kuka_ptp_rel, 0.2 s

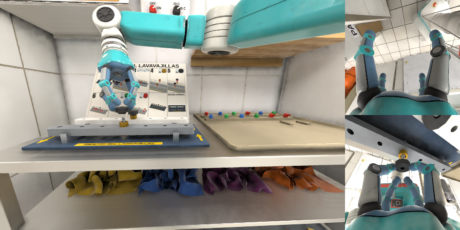R joints 97 38 -74 75 121 -104 -159, 449 -108 103, -40 4 -92, -71 -64 28, 26, tips 0 -26 123, 27 0 123, 0 13 118, -14 0 118. L joints 82 101 -55 136 -63 93 -32, 295 340 127, -1 0 -100, 0 -100 0, 126, tips 0 73 123, 73 0 123, 0 -73 123, -73 0 123. Torso joints 367. Base. Head -34 12. Camera 154 -53 132, 81 -55 -20, -56 -83 0

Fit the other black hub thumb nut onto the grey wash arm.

R: PTP_REL {A1 -0.38, A2 0.22, A3 0.06, A4 0.20, A5 0.15, A6 0.58, A7 1.24}
R: GRIP(10.8)
L: PTP_REL {A1 0.00, A2 0.12, A3 0.03, A4 0.08, A5 0.05, A6 -0.05, A7 -0.03}
SET_base({forward 0.4, left 0.0, turn_left 0.00})
